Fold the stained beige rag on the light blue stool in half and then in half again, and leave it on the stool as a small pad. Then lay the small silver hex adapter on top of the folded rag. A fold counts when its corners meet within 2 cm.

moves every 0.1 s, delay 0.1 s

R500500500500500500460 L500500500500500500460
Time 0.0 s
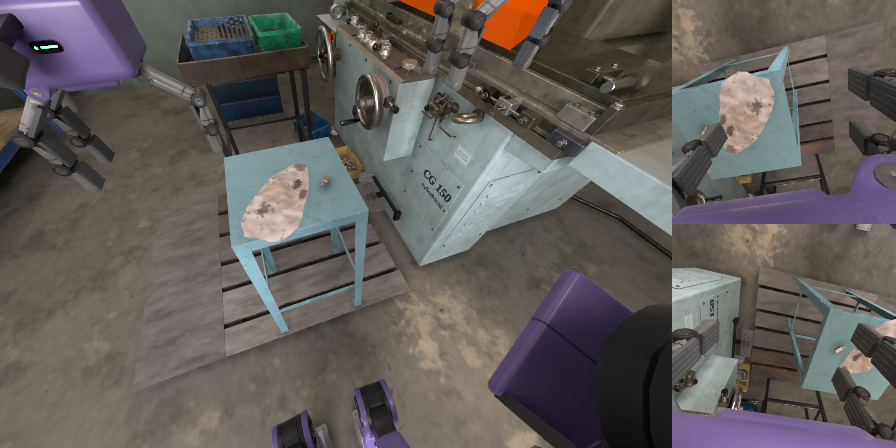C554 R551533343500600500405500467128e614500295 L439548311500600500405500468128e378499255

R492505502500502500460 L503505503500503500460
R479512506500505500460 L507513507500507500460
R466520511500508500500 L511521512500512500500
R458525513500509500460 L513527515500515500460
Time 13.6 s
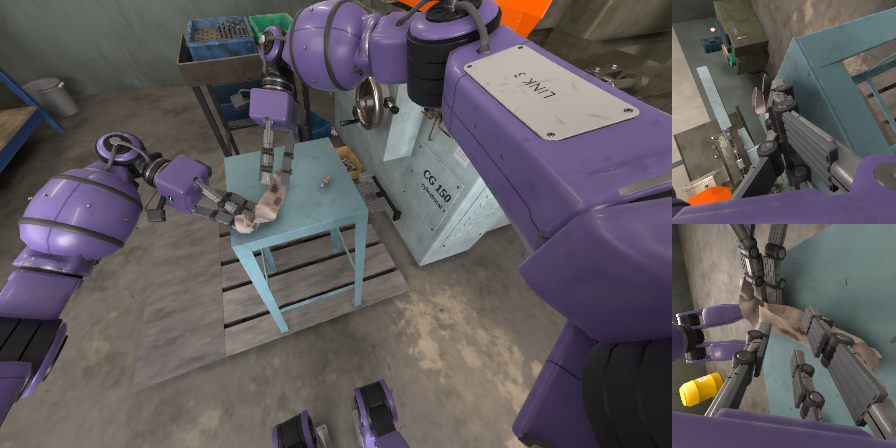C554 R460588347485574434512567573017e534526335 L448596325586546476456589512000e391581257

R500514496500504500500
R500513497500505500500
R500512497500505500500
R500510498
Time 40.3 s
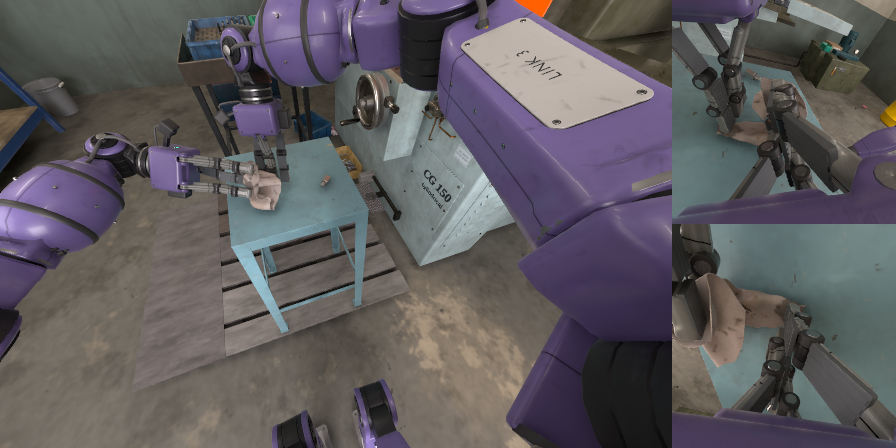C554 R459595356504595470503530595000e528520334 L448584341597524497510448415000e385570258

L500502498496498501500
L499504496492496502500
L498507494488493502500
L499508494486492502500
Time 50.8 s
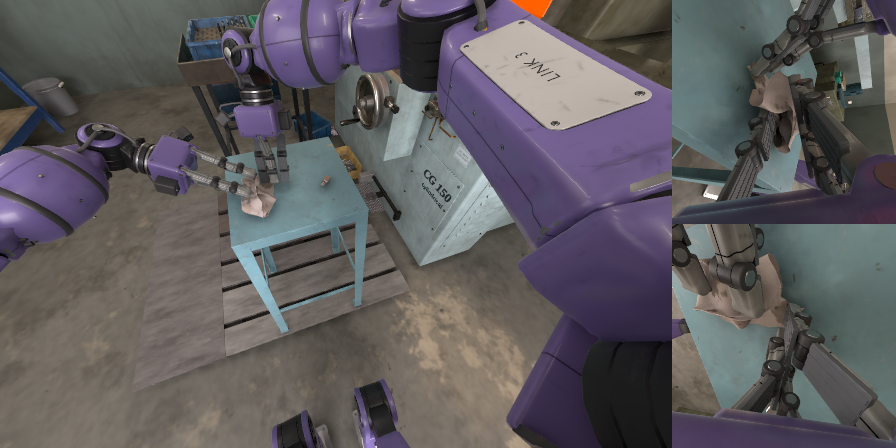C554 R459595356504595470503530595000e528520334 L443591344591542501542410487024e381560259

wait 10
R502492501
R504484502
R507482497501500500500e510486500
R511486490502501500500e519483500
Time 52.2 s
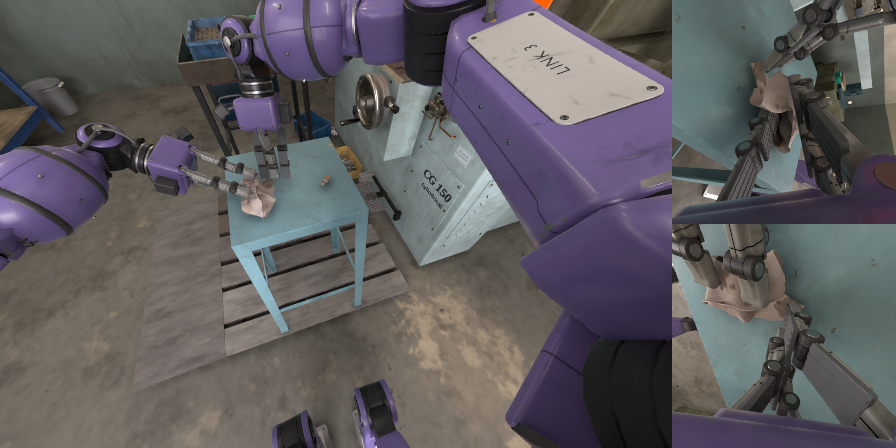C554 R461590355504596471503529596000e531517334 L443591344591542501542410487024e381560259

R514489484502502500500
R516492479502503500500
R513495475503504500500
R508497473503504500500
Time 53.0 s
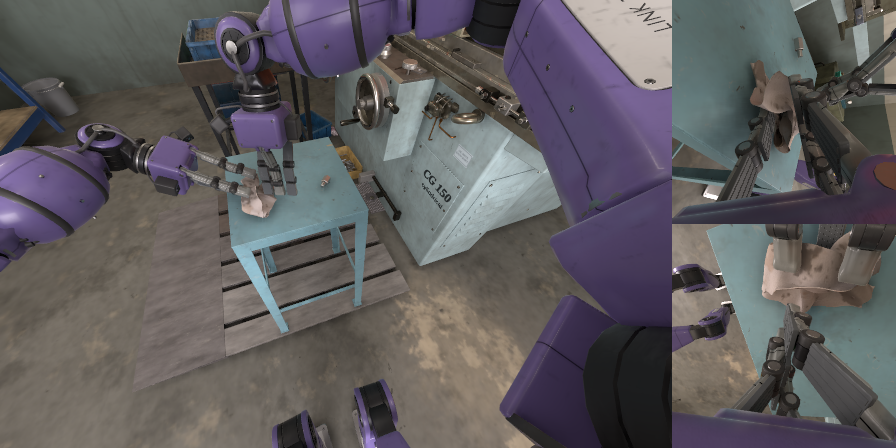C554 R466588337502598480511520597000e545508333 L443591344591542501542410487024e381560259

R499512495
R499512498e495504501
R499512500e497504501
R499510500e497504501
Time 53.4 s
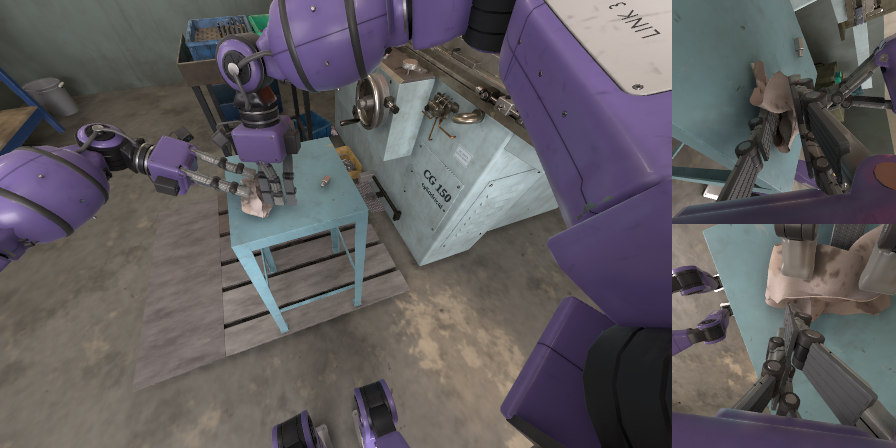C554 R465594335502598480512520597000e544510333 L443591344591542501542410487024e381560259

R499507500
hold
R500500500
hold
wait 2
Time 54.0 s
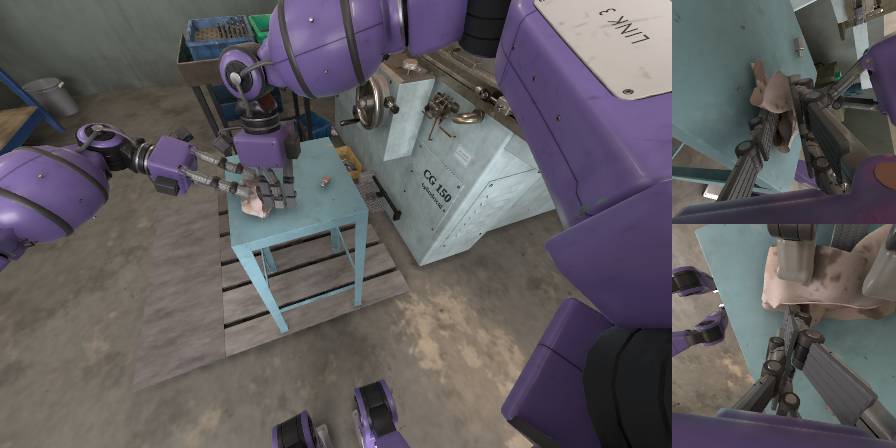C554 R465595335502598480512520597000e544510334 L443591344591542501542410487024e381560259

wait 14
L501500504500503500500
L503499508500505500500
L505499510500505500500
L504500508500505501500
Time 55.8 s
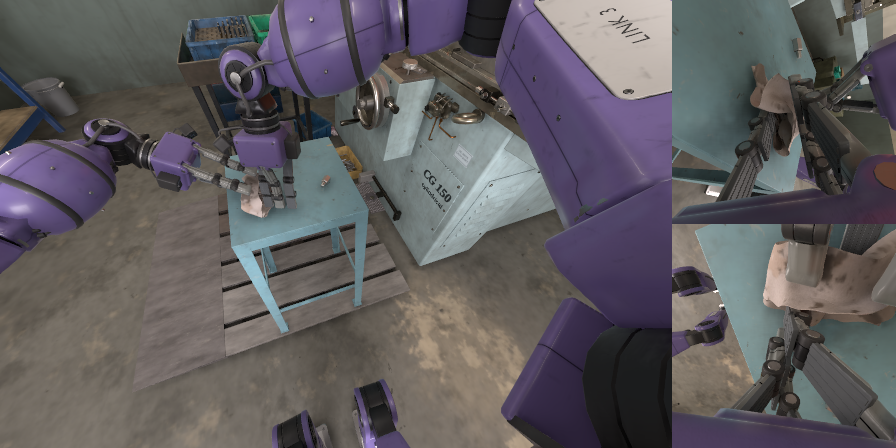C554 R465595335502598480511520597000e544510333 L445591347591542495541410484024e384560264

L504500508500506501500
L505500509500505500500
L505501508500505500500
L504500507500505500500
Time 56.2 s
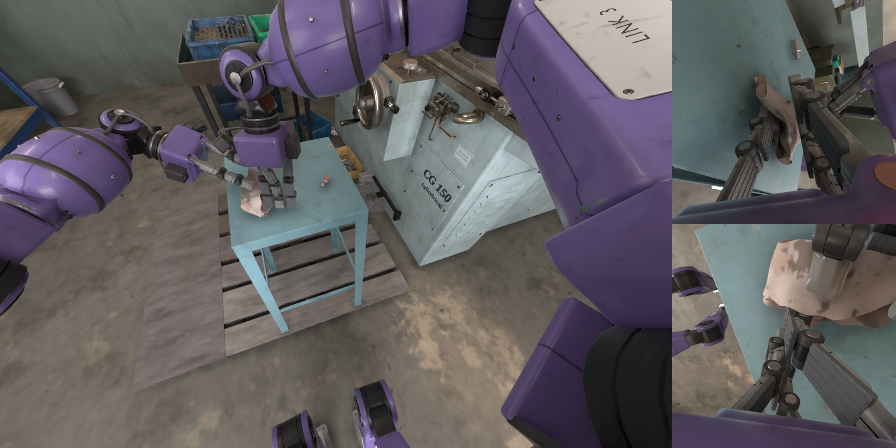C554 R465595335502598480512520597000e544510334 L446591350590542489540410481024e391559272

L503499504
hold
L500500500
hold
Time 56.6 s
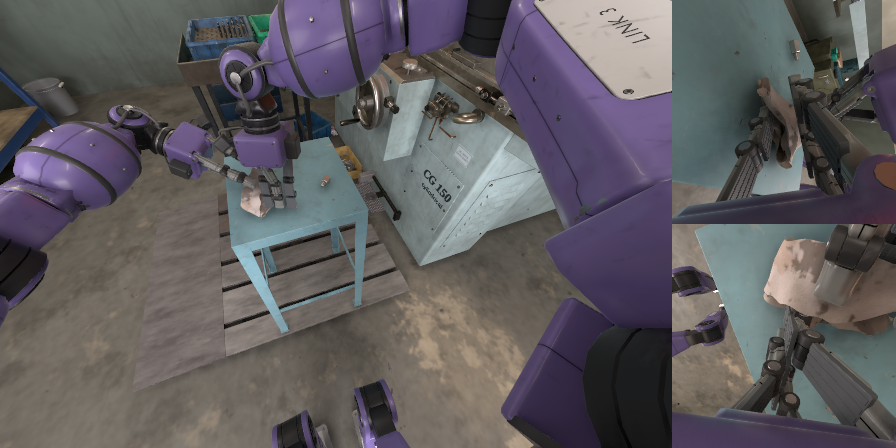C554 R465595335502598480512520597000e544510334 L447591351590542487539410480024e393558275

hold
L500500500
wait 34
R503492500499501500500 L500500500500500500482
R506484501498501500500
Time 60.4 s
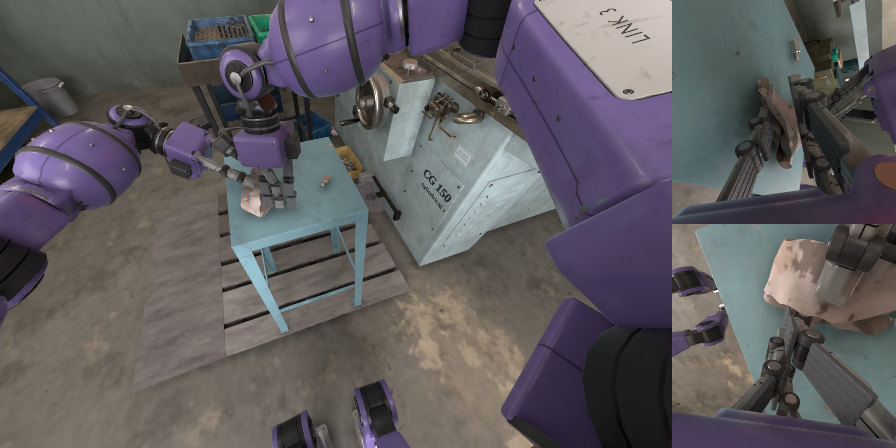C554 R466594335502598479512520597000e545510333 L447591351590542487539410480024e393558275

R509484507496500501500 L500501500
R510489515494500501500 L500503500
R511496525492500501500 L500504500
R512500530490500501500 L500504500
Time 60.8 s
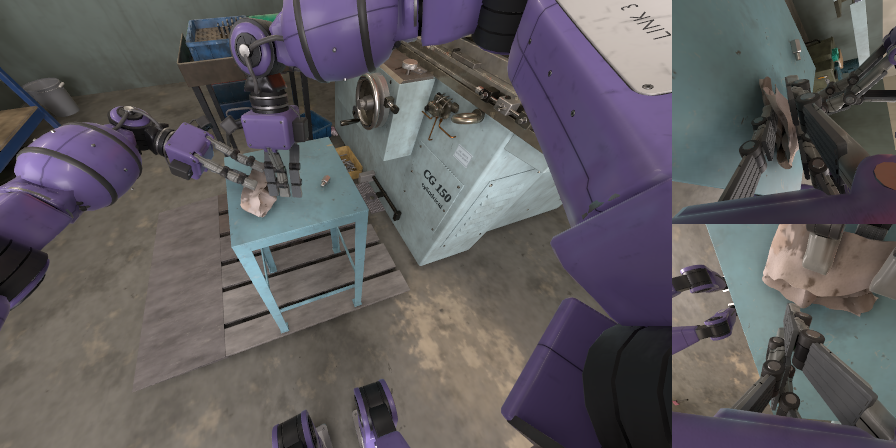C554 R470589342500596471512528595000e548511334 L447592351590542487539410480003e393558275

R511503530489500501500
R509504527491500501500
R505508518494500500500
R500511510497500500500
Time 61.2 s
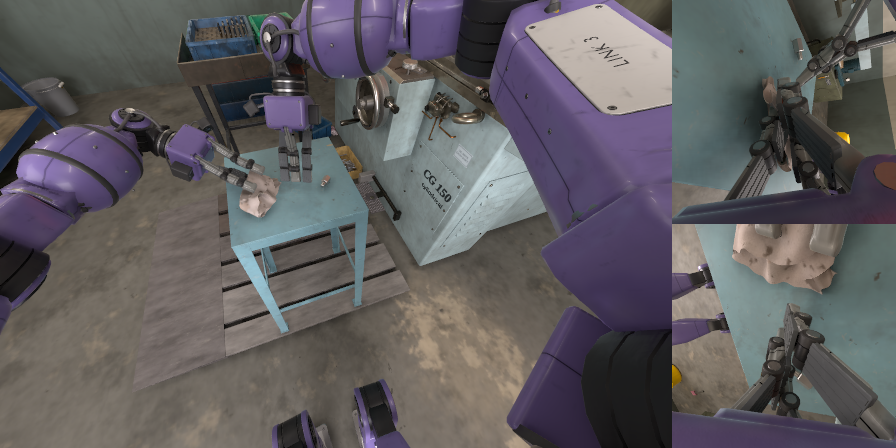C554 R474591353499591458512542590000e545518335 L447592351590542487539410480002e393559275

R497512506499500500500 L500500500
R497512505499500500500
R498507503
hold
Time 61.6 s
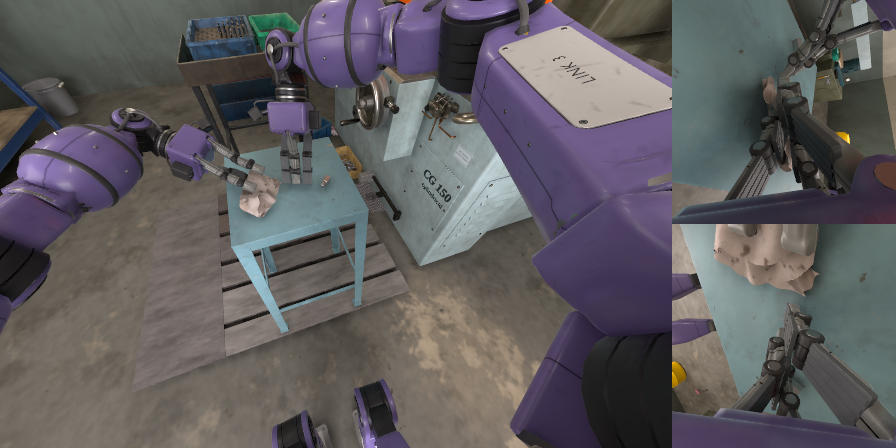C554 R473595355499590456511544589000e541522335 L447592351590542487539410480002e394559275

R500500500
hold
hold
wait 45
R496500501
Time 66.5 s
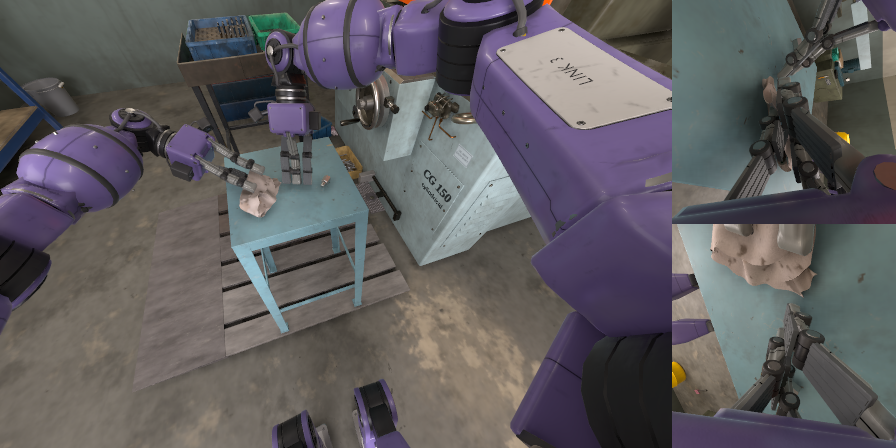C554 R473595355499590456512543589000e541522335 L447592351590542487539410480002e394559275

R492500503
R489500503
R490500503
R490500503
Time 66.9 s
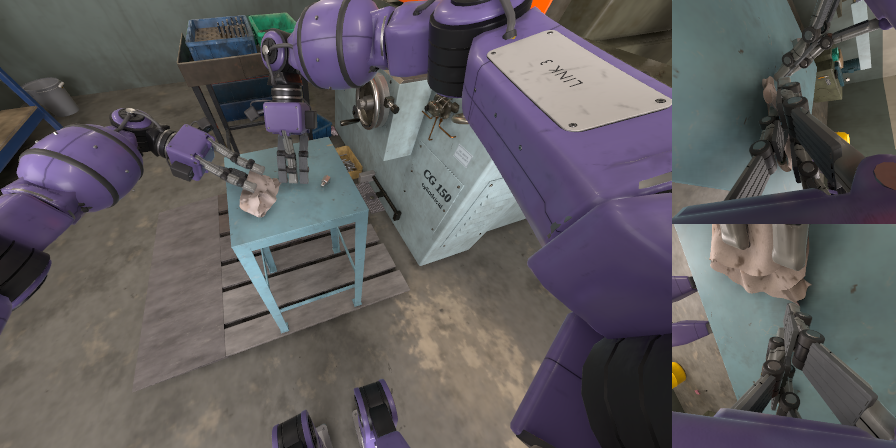C554 R469595356499590456511544589000e537523335 L447592351590542487539410480002e394559275

R491500504
R490501503
R491501503
hold
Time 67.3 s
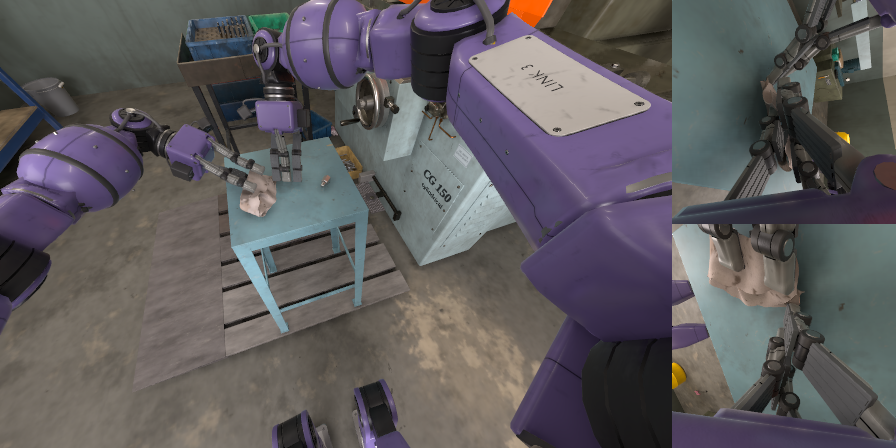C554 R465595358499590456511544589000e531524334 L447592351590542487539410480002e394559275

R499500501
hold
hold
hold
hold
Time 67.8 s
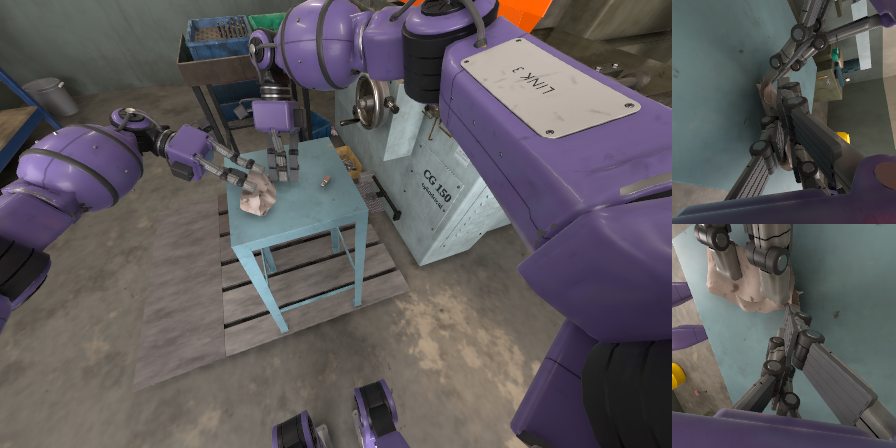C554 R464596358499590456512543589000e531524334 L447592351590542487539410480002e394559275

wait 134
L502500503
L503501505
R500500500
L501500501
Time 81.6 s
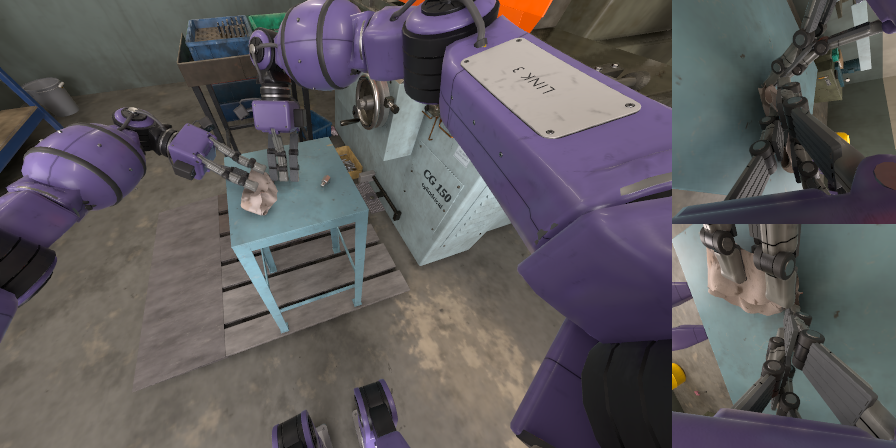C554 R464596358499590456512543589000e531524334 L448592352590542487539410480002e395559276

hold
hold
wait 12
L501498499500500500512
L502496499
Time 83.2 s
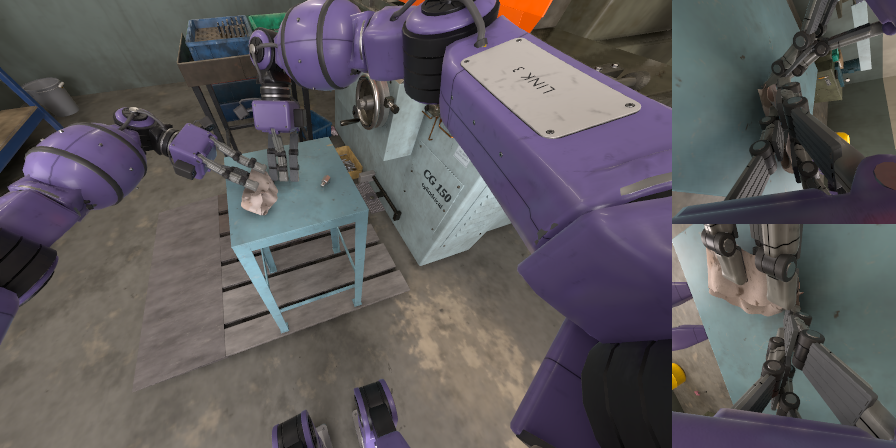C554 R464596358499590456512543589000e531524334 L448592352590542487539410480002e395558276

hold
L501498500
hold
L500500500
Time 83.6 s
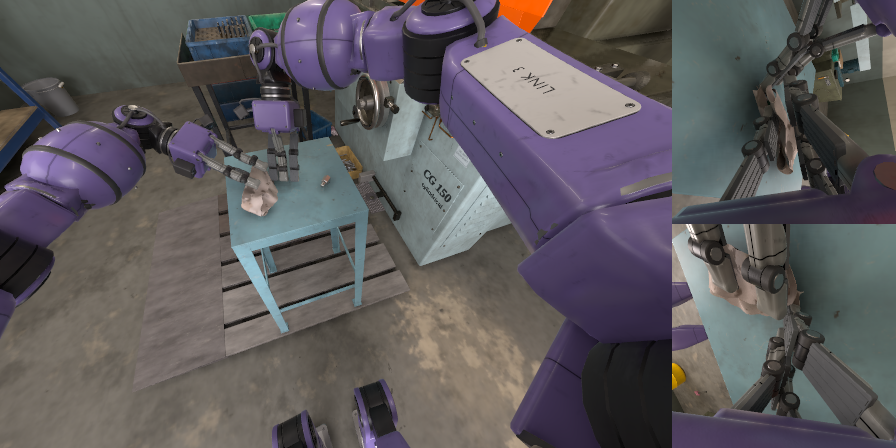C554 R464596358499590456512543589000e531524334 L449591352590542487539410480014e394558276

hold
hold
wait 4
L491499503
L482498506
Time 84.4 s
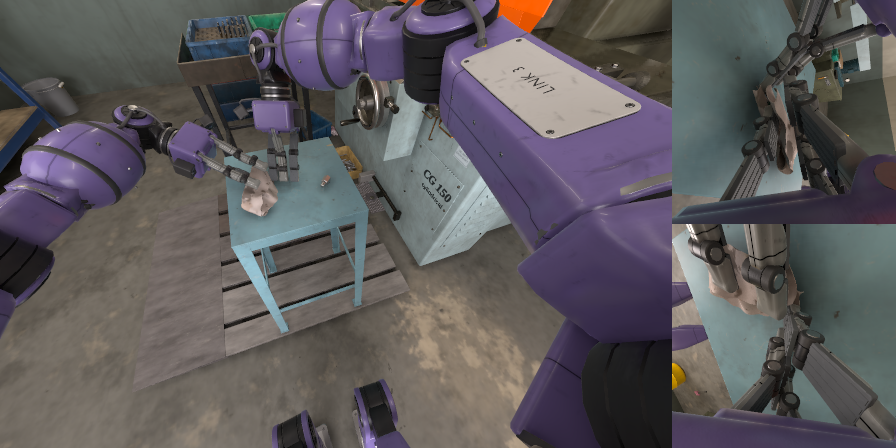C554 R464595358499590456512543589000e531524334 L447591352590542487539410480014e395558277

L479498507
L480499507
L480498507
L480499507
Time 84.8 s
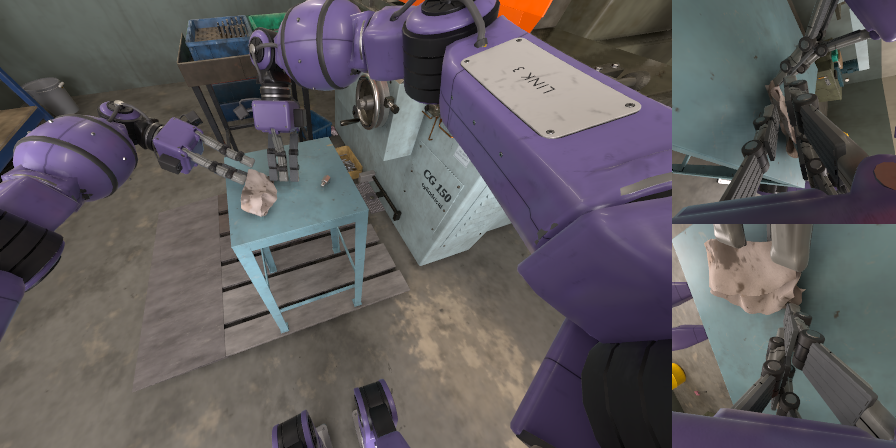C554 R464596358499590456512543589000e531524334 L438590355590542487539410480014e399554282

L481499507
L483499506
L490498503
L497499501
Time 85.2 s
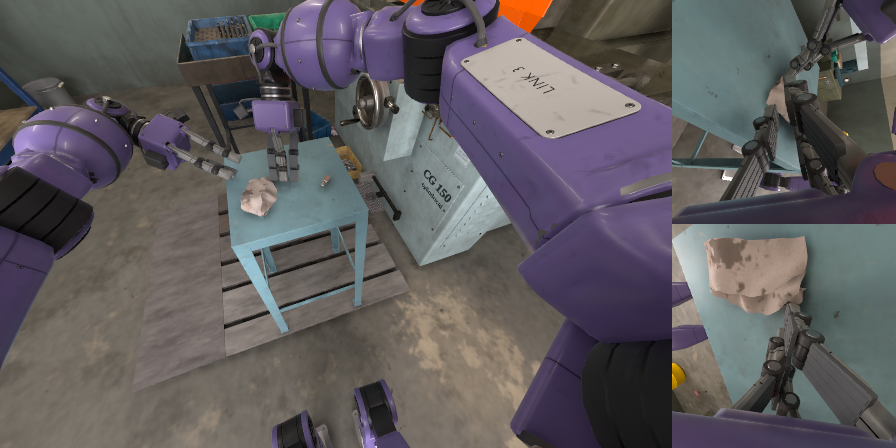C554 R464596358499590456512543589000e531524334 L431590358590541487539410480014e408549289

hold
hold
hold
hold
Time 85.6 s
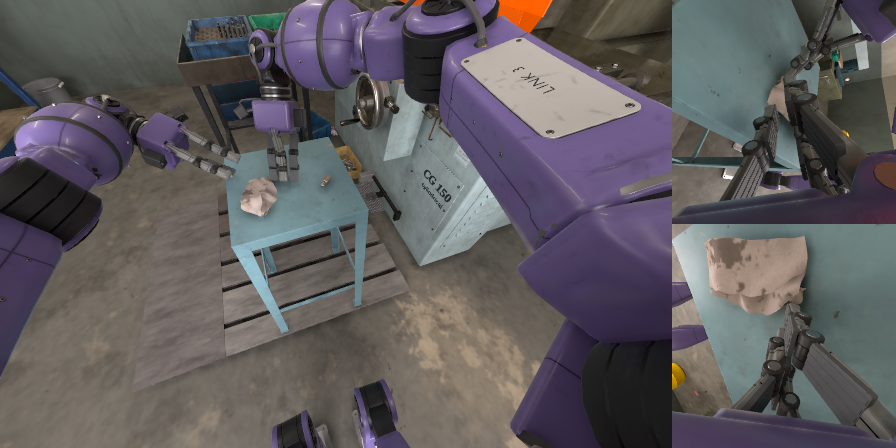C554 R464596358499590456512543589000e531524334 L431590358590542487539410480014e410549290

hold
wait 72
L502502501499497502508
L505501499498495503500
L505500496498493503500
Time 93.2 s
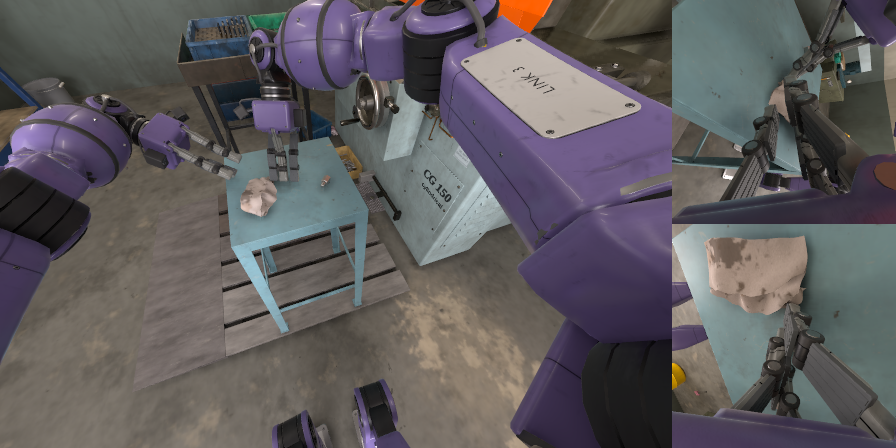C554 R464596358499590456512543589000e531524334 L432590358589544489542411483014e402551285

L509500497498490504500
L513500496497486505500
L514500495496485505500
L513501494496485505500
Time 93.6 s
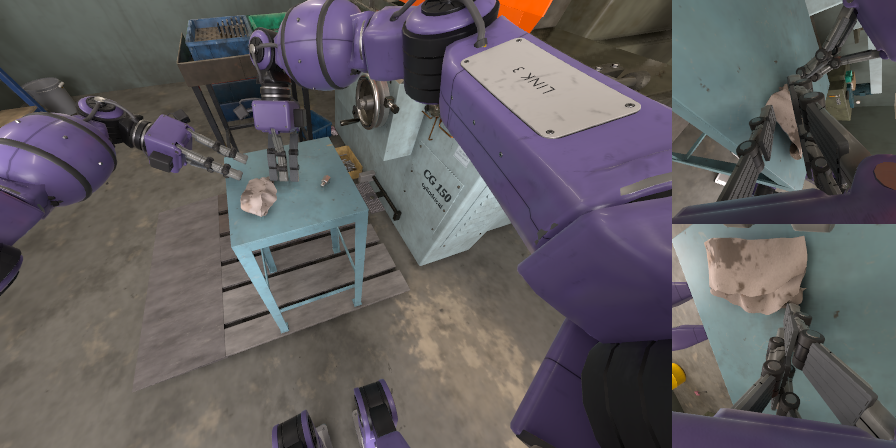C554 R464595358499590456512543589000e531524334 L438590356585552505552415497022e387554270

R500500500 L511502496497489503500
L507503497498493502500
L505504498499495501500
L505505498500496500500
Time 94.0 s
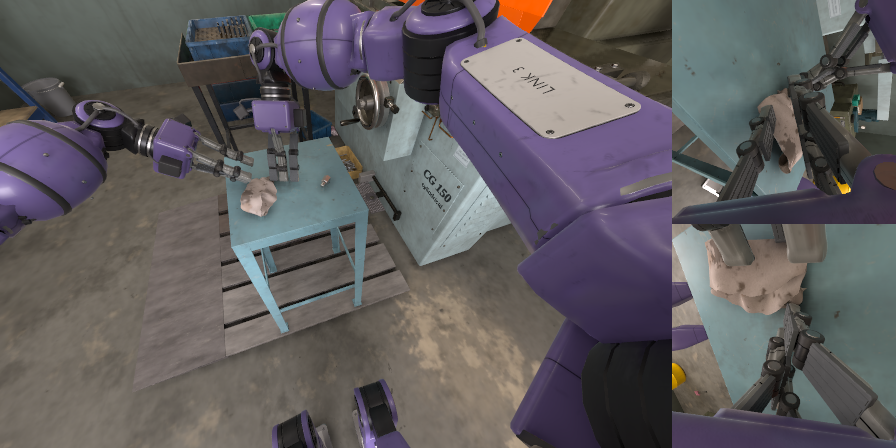C554 R464596358499590456512543589000e531524334 L441592355583555513554416505022e382554263

L506506499
R500500500 L505505501500498500500
L505504502
L504502503
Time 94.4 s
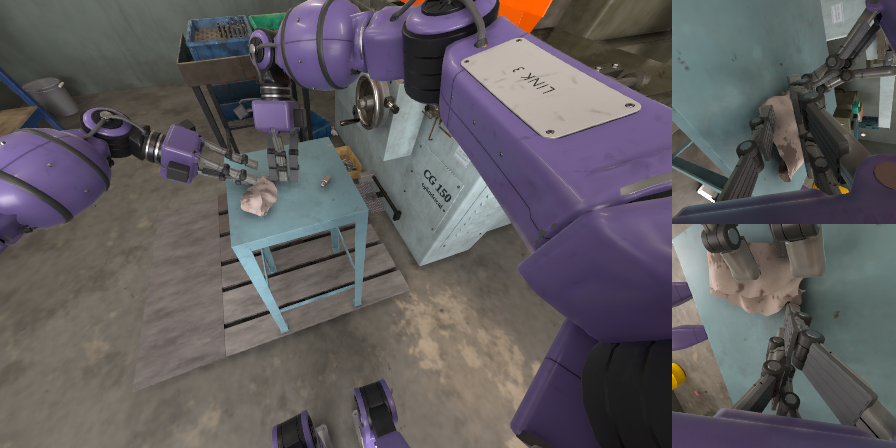C554 R464596358499590456512543589000e531524334 L443594355583555515554416506022e382556262

L503500502
L502500501
hold
L500500500
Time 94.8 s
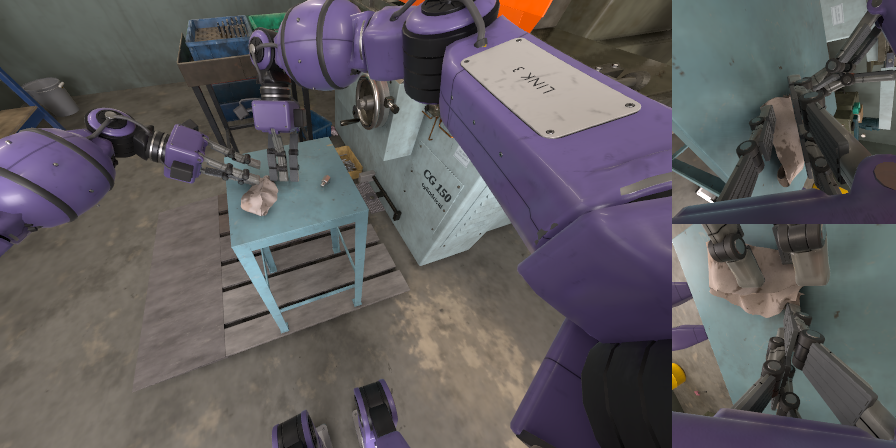C554 R464595358499590456512543589000e531524334 L444594356582555515554416506022e382556263

hold
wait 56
R497500501
R494500503
R492500503
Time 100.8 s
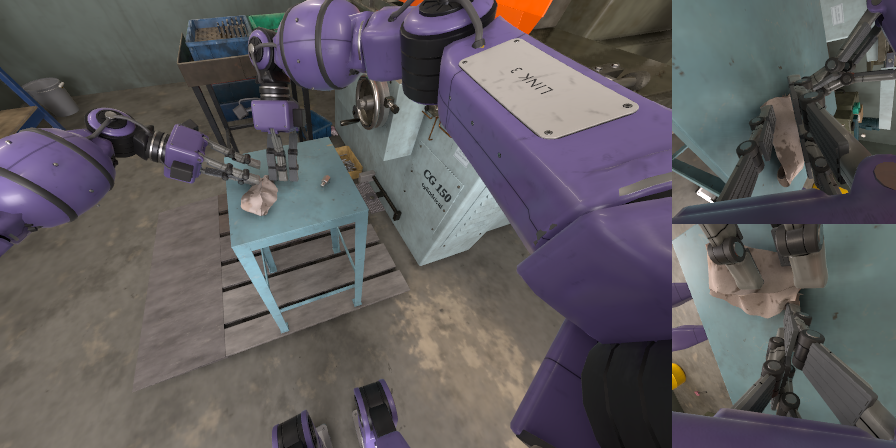C554 R463595358499590456512543589000e529525334 L444594356582555515554416506022e382556263

R493501503
hold
R499500500
hold
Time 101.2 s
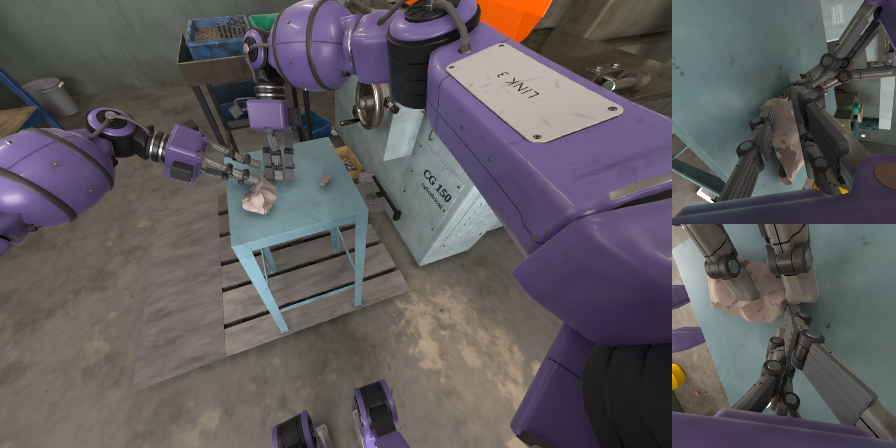C554 R461596359499590456512543589000e526525334 L444594356583555515554416506022e382556263

hold
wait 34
R504500500
R509499500e509494501
R512498500
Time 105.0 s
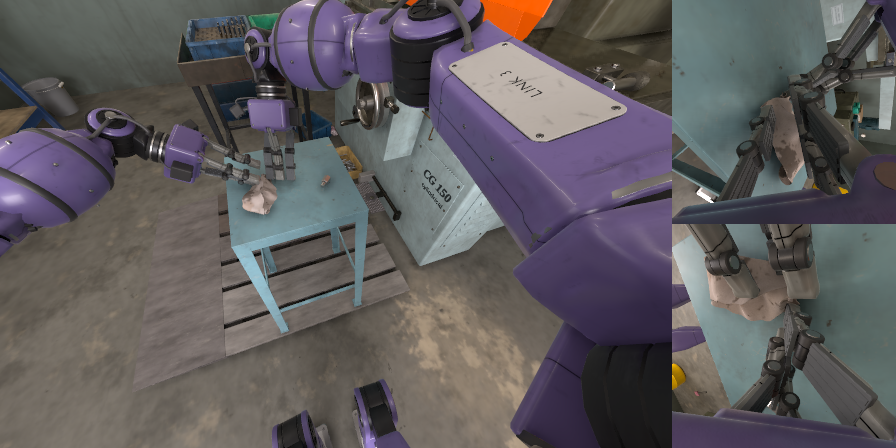C554 R464596359499590457512543589000e528524334 L444594356583555515554416506022e382556263

R512496500
R512495499
R510495500
R506497500
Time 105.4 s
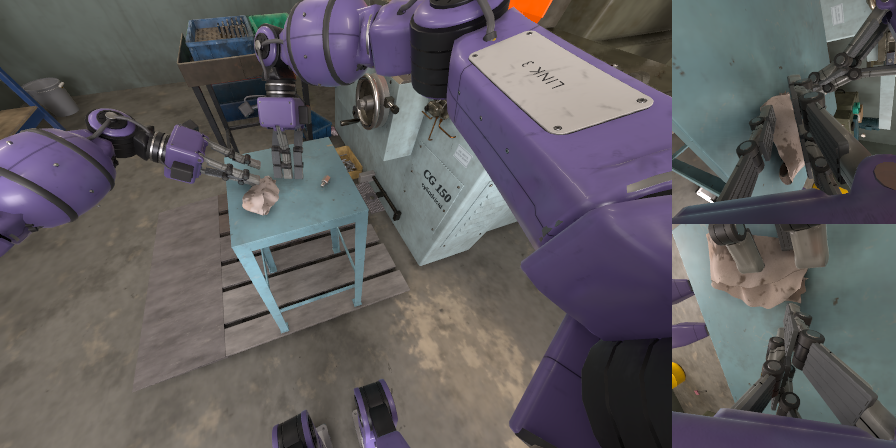C554 R468594359499590457512543589000e534522335 L444594356583555515554416506022e382556263

hold
hold
hold
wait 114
R496500500501500500500 L500501500
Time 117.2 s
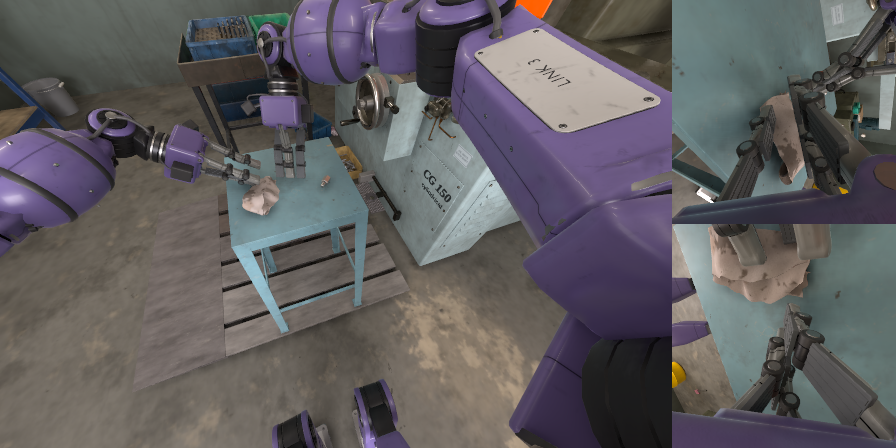C554 R469594359499590457512543589000e534522335 L444594356583555515554416506022e382556263

R492501500 L500502500
R489501500502500500500 L500502500
R490502499
R493503499501500500500
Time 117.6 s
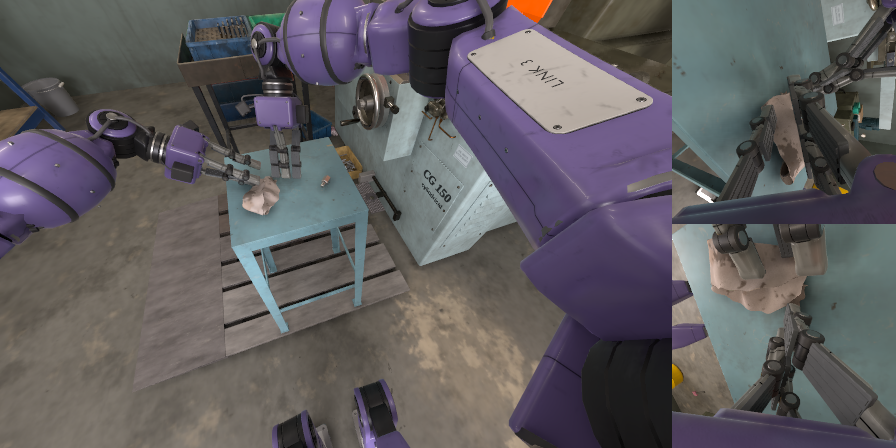C554 R464594359499591458511541590000e531522334 L444594356583555515554416506021e382556263

R497504500
R498505501
R499505500
R499503500
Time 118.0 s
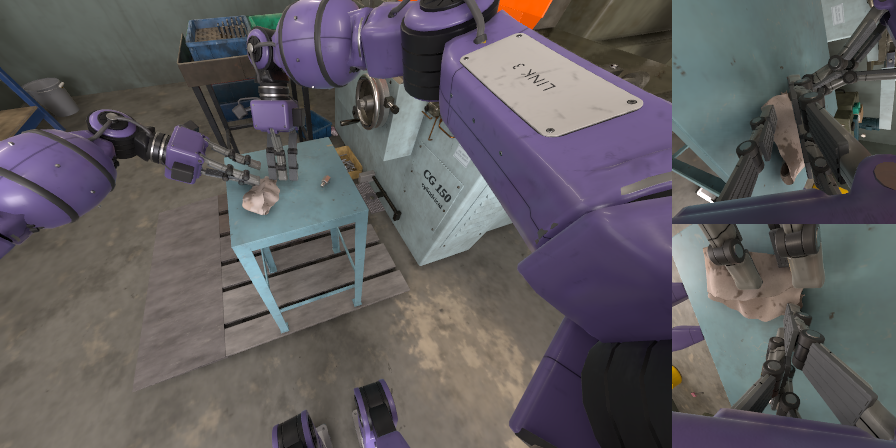C554 R464596359499591459512541590000e530523334 L444594356583555515554416506021e382556263

hold
hold
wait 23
R501500504 L500501497
R503500509 L499501495
